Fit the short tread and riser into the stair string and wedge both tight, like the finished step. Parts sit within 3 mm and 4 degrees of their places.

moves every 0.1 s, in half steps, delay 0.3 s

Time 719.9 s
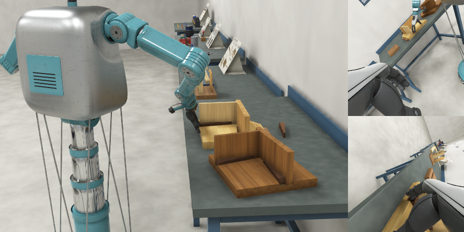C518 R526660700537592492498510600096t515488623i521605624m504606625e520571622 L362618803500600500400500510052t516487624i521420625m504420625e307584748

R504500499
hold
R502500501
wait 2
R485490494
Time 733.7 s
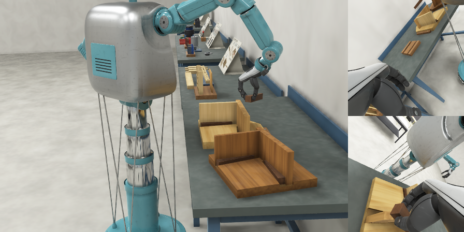C518 R577615660511598515417500555019t515528624i521561625m505561625e554510647 L452618868500600500406500535052t516487624i521420625m504420625e384584830

R476516473499464502500
R476536473499464502500
R480558476499468502500
R488582484500480500500
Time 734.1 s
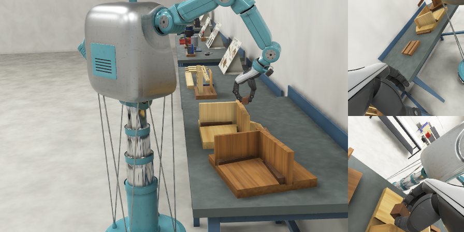C518 R572616654506598517405501530019t515528624i521561625m505561625e555510648 L452618868500600500406500535052t516487624i521420625m504420625e384584830

R493598494498492499500
R498602499498498499500
R501596502
R501576502
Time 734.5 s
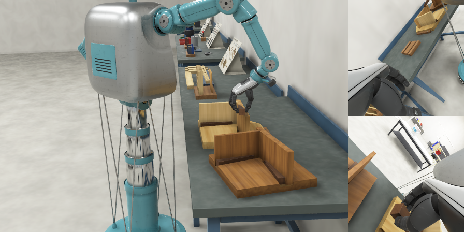C518 R568627649501598518400500508019t515528624i521561625m505561625e557519646 L452618869500600500406500535052t516487624i521420625m504420625e384584830

R501552502498498499500
R502526501
R502508501501500498500
hold
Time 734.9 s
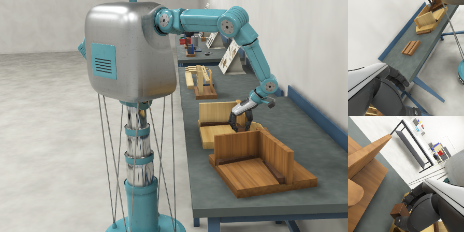C518 R567648649501598517400499507019t515528624i521561625m505561625e558539642 L452618868500600500406500535052t516487624i521420625m504420625e384584830

hold
R497504497506502500500
R498512493512504501500
R500522494514506502500
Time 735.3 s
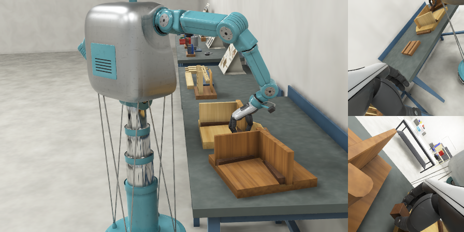C518 R568651649501598517400500506019t515528624i521561625m505561625e557542642 L452618868500600500406500535052t516487624i521420625m504420625e384584830

R502530501512504501500
R506532508508502500500
R507528512506500500500t503517495i499489497m500494497
R504522514507500498500
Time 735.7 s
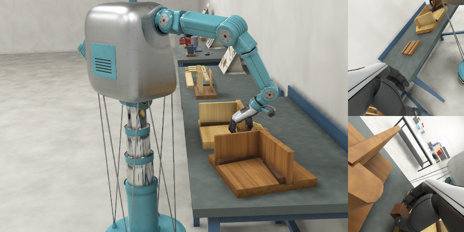C518 R567654649501597525400498509019t515528624i521561625m505561625e556549641 L452618868500600500406500535052t516487624i521420625m504420625e384584830

R504516516509500498500
R503512518509500498500
R501512517508500500500
hold
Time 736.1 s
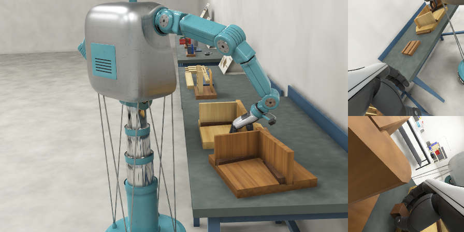C518 R569660651501595531400498509018t517528624i521562626m505561625e555556641 L452618868500600500406500535052t516487624i521420625m504420625e384584830

hold
hold
R500500500
Rt501512497i500491497m500496498
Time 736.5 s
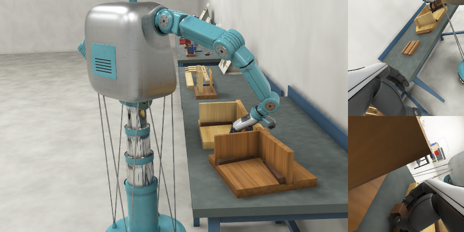C518 R569662654501594535400498509018t517528624i521561626m505561625e554558642 L452618868500600500406500535052t516487624i521420625m504420625e384584830

Rt500504499i500497499m500499499
R500498500t500499500i500501500m500501500
R500496500t500499500m500501500
Rt500498500i500502500m500502500
R501498498t500498500i500502500m500503500
R501498498t500495500i500507500m500507500
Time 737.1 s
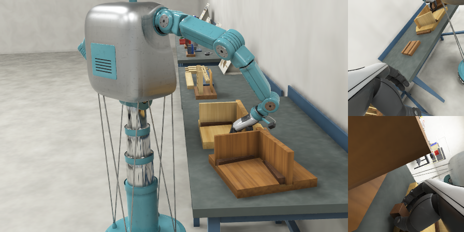C518 R569661654501594535400498509021t516526624i521563626m505562625e554558642 L452618868500600500406500535052t516487624i521420625m504420625e384584830

R500498500t500490500i500513500m500512501
R502498499t499486500i500516499m500516500
R508498486497500497500t499483500i500518499m500517500
R514500471496500493500t499482500i500518500m499518500
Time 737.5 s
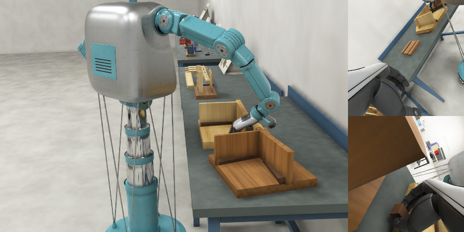C518 R569661654501594535400498509026t516524624i521565626m505565625e554558642 L452618868500600500406500535052t516487624i521420625m504420625e384584830

R521502456492500492500t500482500i500517500m499518500
R530502450491500489500t500483499i500516500m500519500
R542500462489500489500t500487498i500511499m500516500
R550498478490500491500i500507499
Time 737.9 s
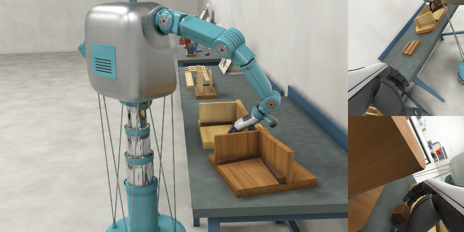C518 R571661651503594533400500509064t515506625i521586626m505585625e554557642 L452618869500600500406500535052t516487624i521420625m504420625e384584830

R542496497493500494500i500504499
R526498511
R513500520501500498500
R505500526502500499500
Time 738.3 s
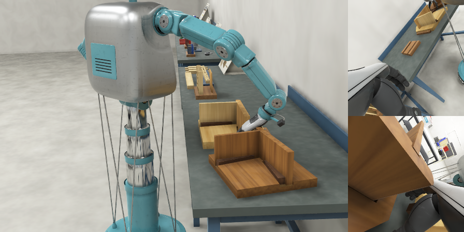C518 R579661643510596527401508509096t515489623i521602626m504605626e555559643 L452618868500600500406500535052t516487624i521420625m504420625e384584830

R502500532507500498500
R502502536511500499500
R502502536513500499500
R503502534513500499500
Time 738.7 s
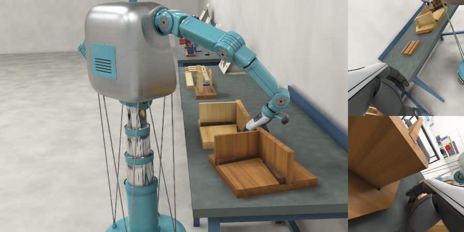C518 R583660647512596526401510509096t515488623i521604625m504606626e555560644 L452618868500600500406500535052t516487624i521420625m504420625e384584830

R503502528511500499500
R502502521
R501500517
R501500513
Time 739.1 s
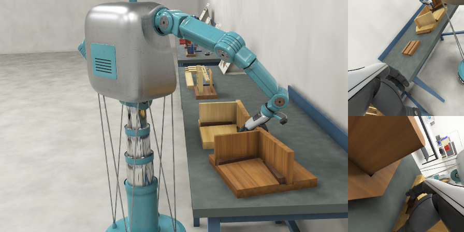C518 R584661654512593534401510510096t515488623i521604625m504606626e555561644 L452618868500600500406500535052t516487624i521420625m504420625e384584830

R500500506
hold
hold
hold
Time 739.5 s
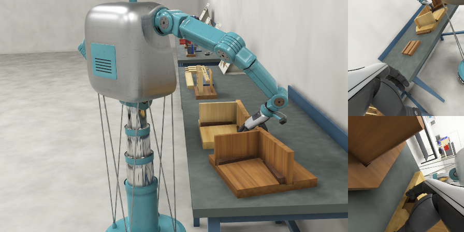C518 R584661658513592536401510510096t515488623i521604625m504606626e555561644 L452618868500600500406500535052t516487624i521420625m504420625e384584830

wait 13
R501500504
R500500506
hold
hold
hold
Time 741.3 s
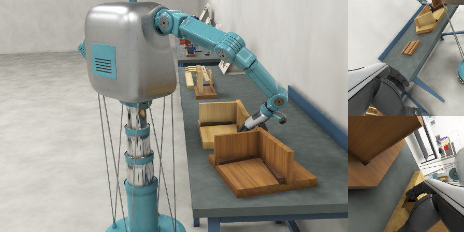C518 R584661659513592536401510510096t515488623i521604625m504607626e556561644 L452618868500600500406500535052t516487624i521420625m504420625e384584830

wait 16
R494488486
R487474472
R484444475
R483418493
R489408524
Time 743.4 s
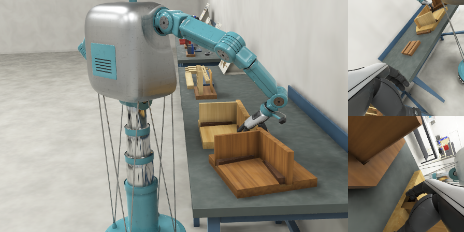C518 R583660658513592536401510510096t515488623i521604625m504607626e555560644 L452618869500600500406500535052t516487624i521420625m504420625e384584830

R494412552
R498416566
R500418566
R503420565
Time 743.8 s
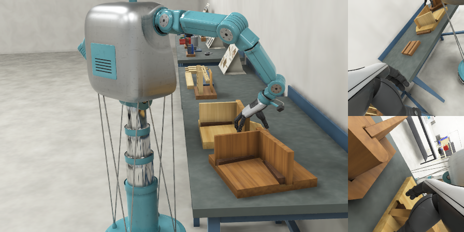C518 R580643659513592536401510510096t515488623i521604625m504607626e559535643 L452618868500600500406500535052t516487624i521420625m504420625e384584830

R501424563
R501440548
R500458531
R500480515
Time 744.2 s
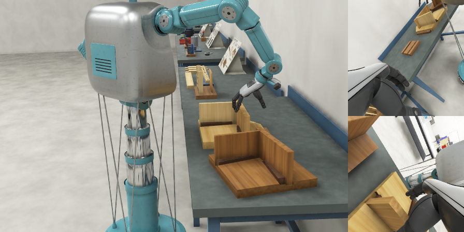C518 R580627671513592536401510510096t515488623i521604625m504607626e559522646 L452618868500600500406500535052t516487624i521420625m504420625e384584830

R501494504
hold
hold
hold
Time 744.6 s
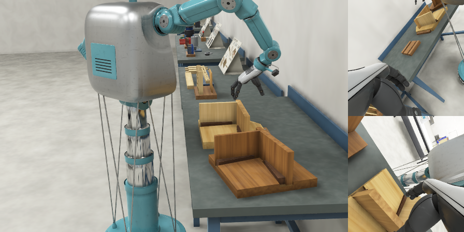C518 R580617679513592536401510510096t515488623i521604625m504607626e558515648 L452618869500600500406500535052t516487624i521420625m504420625e384584830

hold
hold
hold
hold
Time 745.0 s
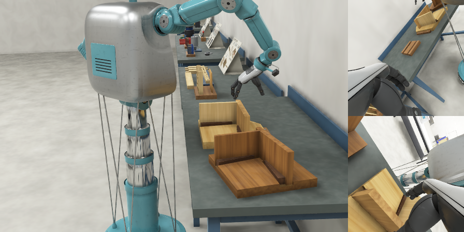C518 R580617679513592536401510510096t515488623i521604625m504607626e558515648 L452618868500600500406500535052t516487624i521420625m504420625e384584830

hold
hold
hold
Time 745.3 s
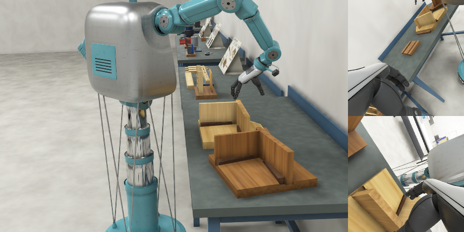C518 R580617679513592536401510510096t515488623i521604625m504607626e558515648 L452618868500600500406500535052t516487624i521420625m504420625e384584830

hold
hold
hold
hold
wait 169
done
